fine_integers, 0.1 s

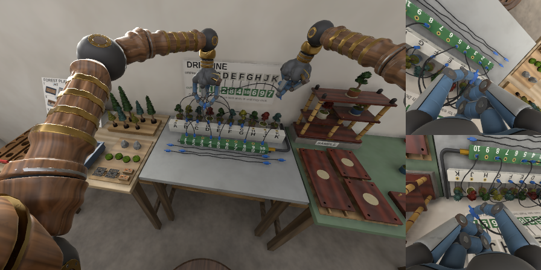R 913 -271 300, 12 15 -98, 64 74 20, 0, tips 0 33 125, 15 1 176, 0 -27 67, -14 3 176. L 809 112 267, -15 1 -99, -98 15 15, 0, tips 0 -33 125, 13 0 175, 0 27 67, -15 0 176. Base. Camera 122 13 700, 72 12 -69, 16 -99 0
91259,-27093,29967,10738,28707,2916,0,0,3317,12513,1479,138,17638,-9,-2676,6724,-1392,287,17598,80934,11240,26657,19782,-23005,-1610,0,0,-3301,12469,1251,32,17537,-10,2671,6721,-1522,-20,17615,0,0,0

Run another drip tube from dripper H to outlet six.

90814,-25522,28134,11242,27385,5211,0,0,3467,12137,1109,102,17425,93,838,2622,-951,265,17382,80613,6182,24891,21341,-22262,-764,16,0,-3416,12149,305,57,16986,100,-825,2621,-565,-12,17056,1,-9,5
